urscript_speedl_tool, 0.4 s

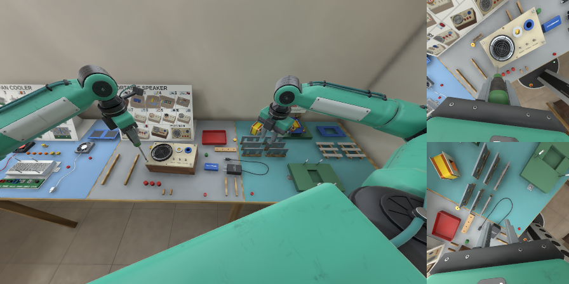R 222 430 396, 0 100 -1, 64 0 -77, 30. L -294 384 358, 1 100 1, 72 0 -69, 29. Base. Head -20 49. Camera 619, 0 75 66, 100 0 0

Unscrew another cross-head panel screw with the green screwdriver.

speedl(in_tool([0.000, 0.000, 0.000, 0.00, 0.00, 0.00]), a=5) # right
rq_move(186) # right
speedl(in_tool([-0.004, 0.007, 0.000, -0.04, 0.01, 2.14]), a=5) # left
rq_move(255) # left
set_base([0.000, 0.000, 0.000])
set_head([0.00, 0.00])
